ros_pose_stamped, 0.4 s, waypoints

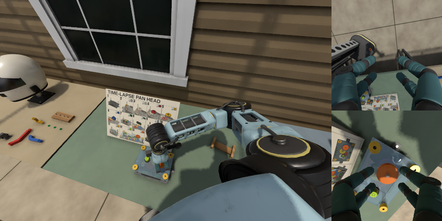R 302 -115 109, -1 0 -100, -96 26 1, 47, tips 18 -31 131, 19 32 131, -19 31 131, -19 -31 131. L 236 472 371, 0 0 -100, 82 57 0, 40, tips 19 28 131, 19 -28 131, -19 -28 131, -19 27 131. Base. Head -30 48. Camera 120 -38 676, 58 -34 -74, -50 -87 0
right_pose: {position: {x: 0.3020, y: -0.1148, z: 0.1093}, orientation: {x: 0.607, y: -0.795, z: -0.002, w: 0.003}}
right_gripper: {position: 0.0467}
right_thumb: {thumb_x: 0.0184, thumb_y: -0.0312, thumb_z: 0.1306}
right_index: {index_x: 0.0186, index_y: 0.0317, index_z: 0.1308}
right_middle: {middle_x: -0.0186, middle_y: 0.0313, middle_z: 0.1307}
right_ring: {ring_x: -0.0186, ring_y: -0.0308, ring_z: 0.1310}
left_pose: {position: {x: 0.2363, y: 0.4724, z: 0.3713}, orientation: {x: 0.462, y: 0.887, z: 0.000, w: 0.002}}
left_gripper: {position: 0.0400}
left_thumb: {thumb_x: 0.0186, thumb_y: 0.0281, thumb_z: 0.1311}
left_index: {index_x: 0.0186, index_y: -0.0281, index_z: 0.1313}
left_middle: {middle_x: -0.0186, middle_y: -0.0281, middle_z: 0.1313}
left_ring: {ring_x: -0.0186, ring_y: 0.0275, ring_z: 0.1312}
base: {forward: 0.0000, left: 0.0000, turn_left: 0.000}
head: {pan: -0.524, tilt: 0.838}

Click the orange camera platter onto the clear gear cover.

right_pose: {position: {x: 0.3024, y: -0.1146, z: 0.1932}, orientation: {x: 0.607, y: -0.795, z: 0.001, w: 0.002}}
right_gripper: {position: 0.0463}
right_thumb: {thumb_x: 0.0190, thumb_y: -0.0319, thumb_z: 0.1310}
right_index: {index_x: 0.0186, index_y: 0.0314, index_z: 0.1308}
right_middle: {middle_x: -0.0186, middle_y: 0.0311, middle_z: 0.1307}
right_ring: {ring_x: -0.0186, ring_y: -0.0308, ring_z: 0.1309}
left_pose: {position: {x: 0.2360, y: 0.4719, z: 0.3715}, orientation: {x: 0.462, y: 0.887, z: 0.001, w: 0.002}}
left_gripper: {position: 0.0404}
left_thumb: {thumb_x: 0.0186, thumb_y: 0.0278, thumb_z: 0.1312}
left_index: {index_x: 0.0186, index_y: -0.0285, index_z: 0.1313}
left_middle: {middle_x: -0.0186, middle_y: -0.0285, middle_z: 0.1313}
left_ring: {ring_x: -0.0186, ring_y: 0.0286, ring_z: 0.1313}
base: {forward: 0.0000, left: -0.0001, turn_left: 0.000}
